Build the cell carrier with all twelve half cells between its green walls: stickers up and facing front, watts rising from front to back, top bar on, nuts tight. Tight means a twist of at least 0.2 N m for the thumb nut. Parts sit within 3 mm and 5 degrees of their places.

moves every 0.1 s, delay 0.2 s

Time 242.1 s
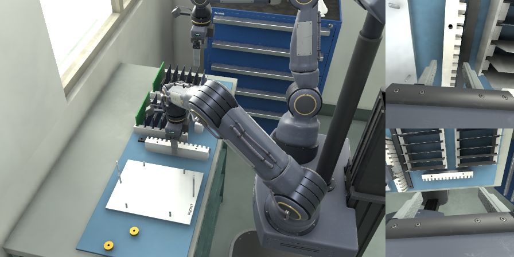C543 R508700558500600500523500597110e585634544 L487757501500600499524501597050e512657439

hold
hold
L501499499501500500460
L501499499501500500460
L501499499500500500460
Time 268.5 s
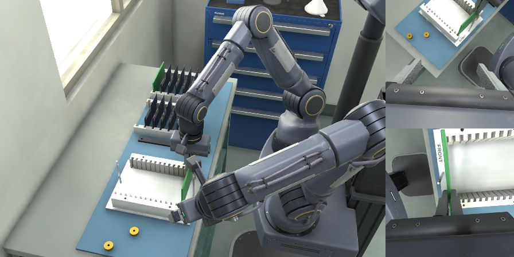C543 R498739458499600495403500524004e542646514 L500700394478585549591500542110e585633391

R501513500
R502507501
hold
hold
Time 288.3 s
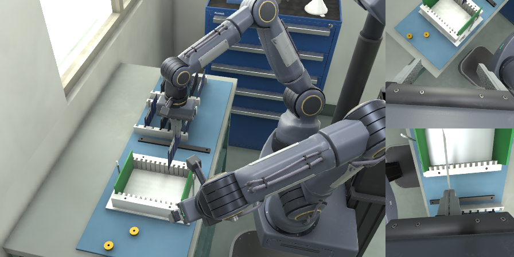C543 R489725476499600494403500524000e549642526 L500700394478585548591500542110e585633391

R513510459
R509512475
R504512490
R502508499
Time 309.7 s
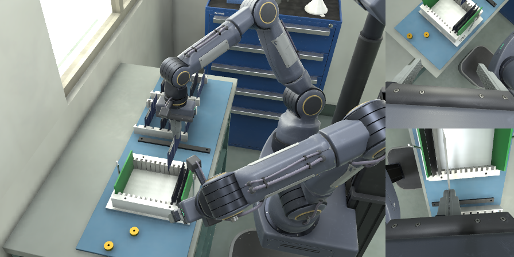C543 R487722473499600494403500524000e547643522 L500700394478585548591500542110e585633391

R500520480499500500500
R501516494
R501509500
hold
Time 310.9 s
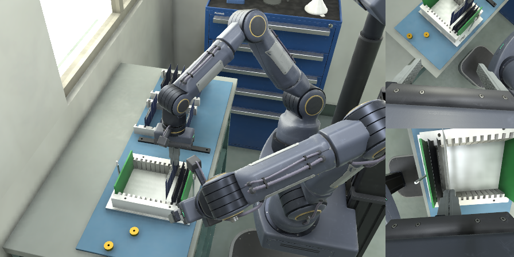C543 R486734461498600492403500524000e540647515 L500700394478585549591500542110e585633391

R502507503
R501508502501500500500
R501510500503500500500
R501514499505500499500
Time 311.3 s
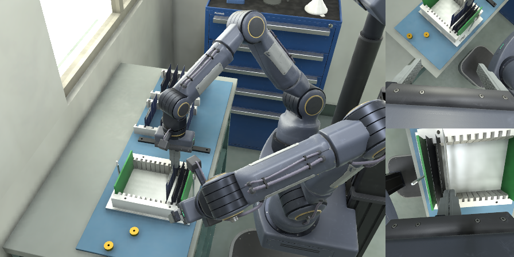C543 R486737461498600493403500524000e539648515 L500700394478585549591500542110e585633391

R500517498506500499500
R500517499
R501514500
R502507501
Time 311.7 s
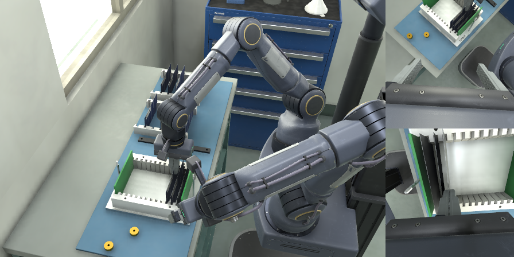C543 R486744460500600500403500523000e536651510 L500700394478585549591500542110e585633391

hold
R501499500
hold
R501499500500500500510
R501499501500500500508
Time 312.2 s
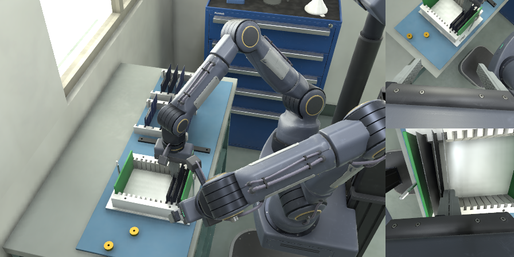C543 R486746460500600500403500523000e535651510 L500700394478585549591500542110e585633391

hold
hold
hold
hold
hold
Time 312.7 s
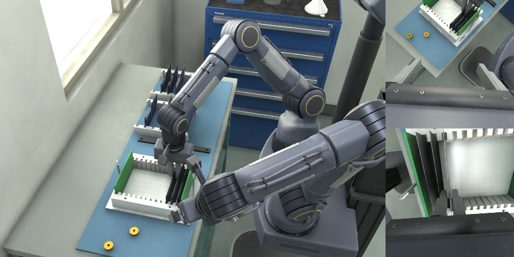C543 R486746460500600500403500523006e535651510 L500700394478585549591500542110e585633391

hold
hold
R501491500
R501480501
R502465501
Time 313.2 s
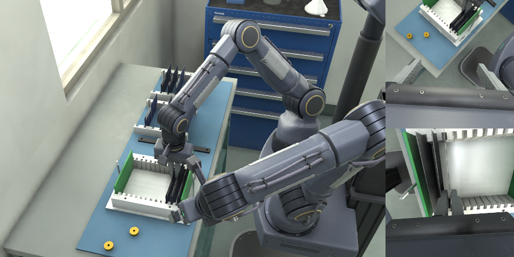C543 R486746460500600500403500524006e536651510 L500700394478585549591500542110e585633391

R502455503500500500514
R501459513
R500473526
R499487542
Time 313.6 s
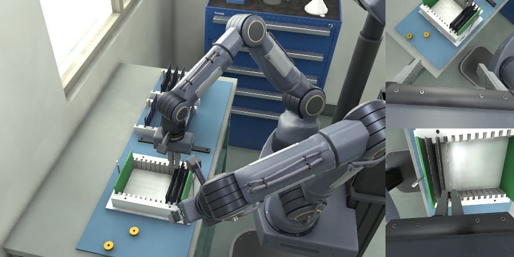C543 R486730461499600500403499523006e541646513 L500700394478585549591500542110e585633391

R498496553
R498499556
R499499558
R500499557
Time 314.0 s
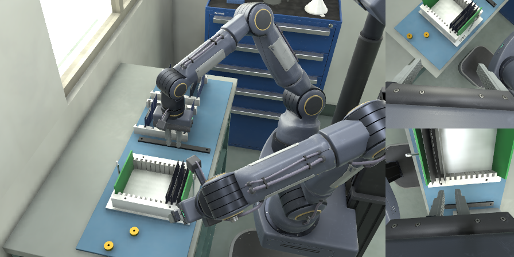C543 R485726480500600500403500524020e547643525 L500700394478585549591500542110e585633391

R499500557
R498500557
R498499557
R499499556
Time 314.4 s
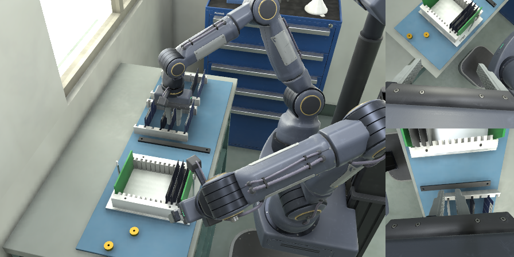C543 R485726504500600499403500523020e554642536 L500700394478585549591500542110e585633391

R499499556
R498499557
R499500555
R499500556
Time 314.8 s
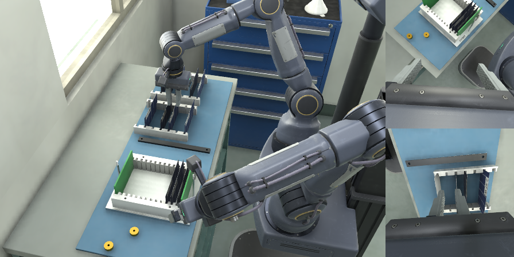C543 R484725529500600499403500523020e558642544 L500700394478585549591500542110e585633391

R499499557
R498499556
R498500555
R498500556
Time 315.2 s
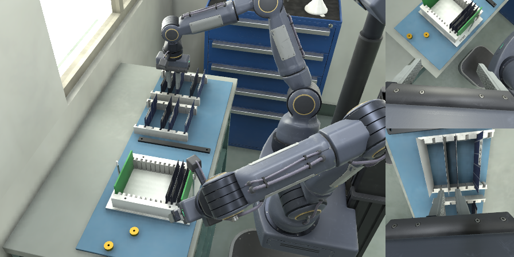C543 R484725553500600499403500523020e559645551 L500700394478585549591500542110e585633391

R499500556
R499501555
R499503554
R499514549
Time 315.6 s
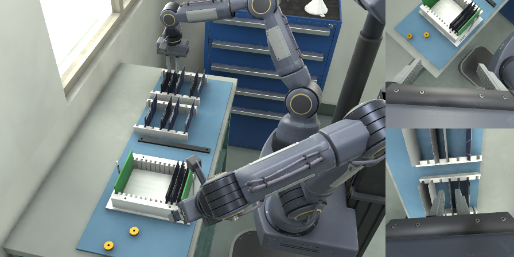C543 R483726578500600499403500523020e556651558 L500700395478585549591500542110e585633391

R499528543
R499541527
R500546511
R501539503
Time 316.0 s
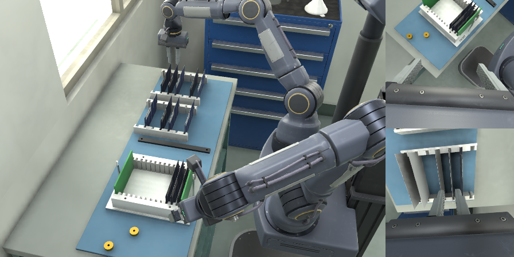C543 R483734598500600499403500524020e551661565 L500700395478585548591500542110e585633391

R501525500
R501512499
hold
hold
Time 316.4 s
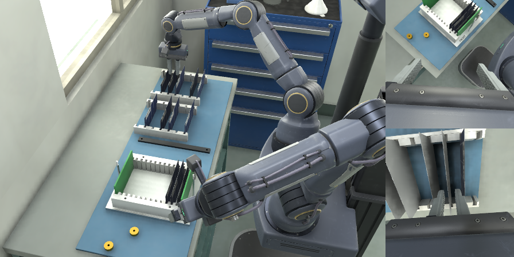C543 R483749600500600499403500523020e549665567 L500700395478585548591500542110e585633391

R500498499500500500480
hold
hold
hold
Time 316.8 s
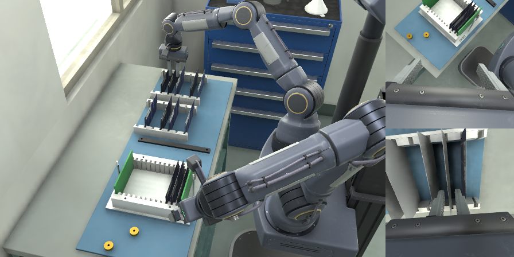C543 R482749599500600500403500524020e549665567 L500700395478585548591500542110e585633391

hold
hold
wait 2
R501491500
R501480500
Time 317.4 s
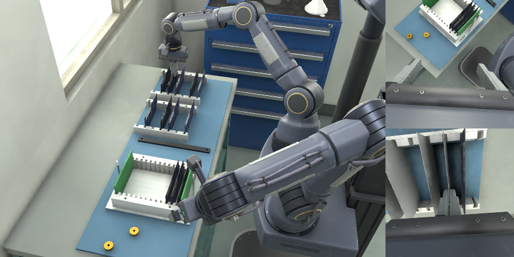C543 R482749599500600500403500523000e549665567 L500700395478585548591500542110e585633391

R501465499
R501453497
R501451487
R501456475
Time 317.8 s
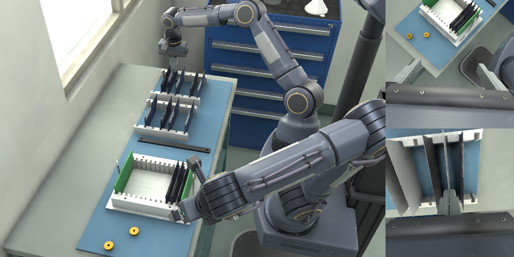C543 R482738599500600500403500524000e551661565 L500700395478585548591500542110e585633391

R502470460
R502484450499500500500
R502494445
R502498445499500500500
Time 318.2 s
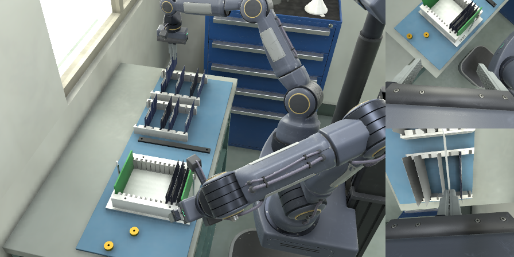C543 R483723586500600500403500523000e556651558 L500700395478585548591500542110e585633391

R502499444
R502499444498500500500
R502500443
R502499444
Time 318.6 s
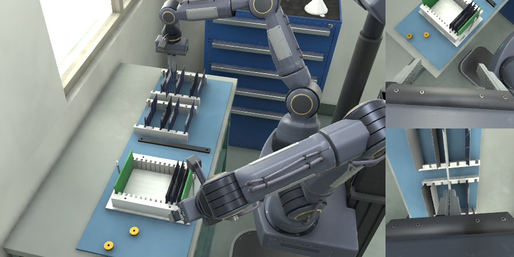C543 R482722562500600499403500523000e559646551 L500700395478585548591500542110e585633391

R501499445499500501500
R502499445
R502499445498500500500
R502499444
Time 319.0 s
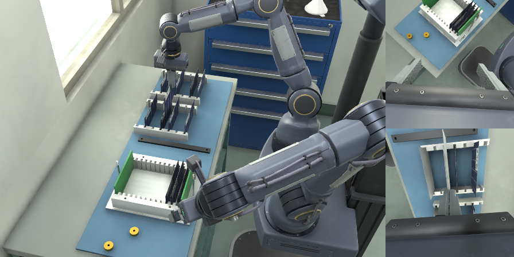C543 R482722538499600497403499524000e558642545 L500700394478585548591500542110e585633391

R502500444
R502500446499500500500
R502499445498500501500
R502499444
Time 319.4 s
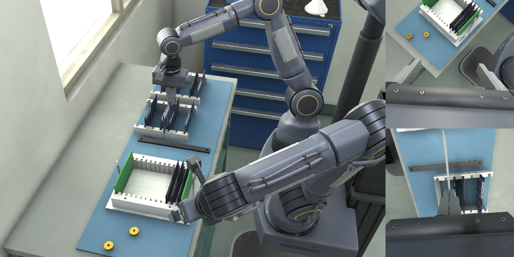C543 R482722513499600496403500524000e554642538 L500700394478585548591500542110e585633391

R502500445
R502501445499500500500
R502502445498500500500
R502505445
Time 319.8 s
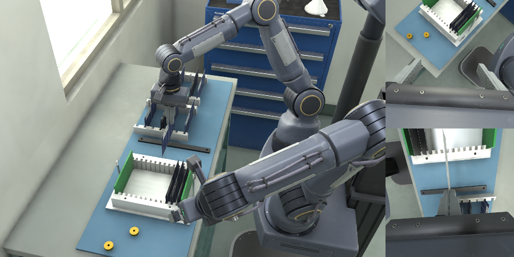C543 R482722489498600494403500524000e548643528 L500700394478585548591500542110e585633391

R502510450
R502515456499500501500
R501518474
R501516491
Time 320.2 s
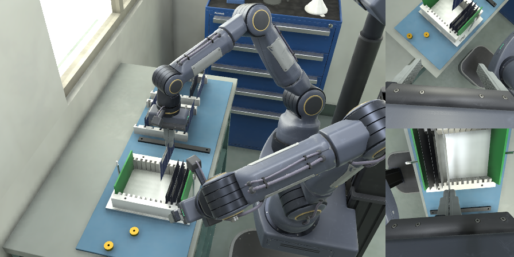C543 R482726466499600493403500524000e541646516 L500700394478585548591500542110e585633391

R502510499
hold
hold
hold
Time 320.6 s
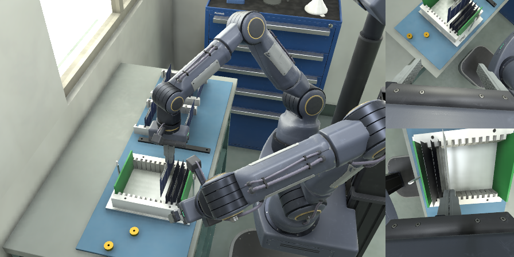C543 R483731461498600493403500524000e540647514 L500700394478585549591500542110e585633391

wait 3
R501499501
hold
hold
R501503502
R501506502
R501508501
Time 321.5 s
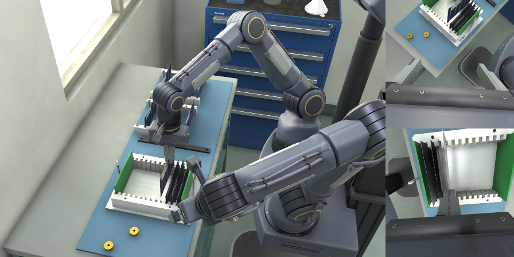C543 R482732461498600492403500524000e540647515 L500700394478585549591500542110e585633391

R501508501
R502507502
R502507503
R501508502501500500500
